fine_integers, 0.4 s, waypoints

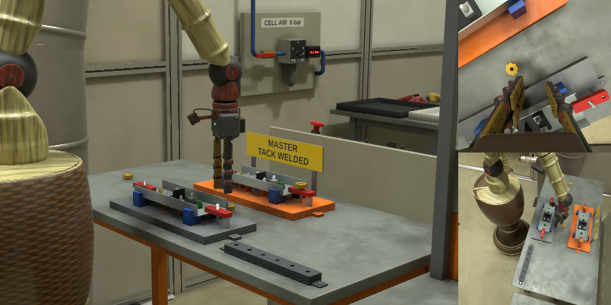R 546 -21 85, 0 0 -100, -22 -97 0, 40. Base. Camera -263 -1592 530, 45 87 -20, 89 -46 0
54631,-2144,8529,31193,-3520,-27,3962,0,0,0

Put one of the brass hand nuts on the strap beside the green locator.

57847,2309,5104,31224,3483,56,3964,-2,2,1
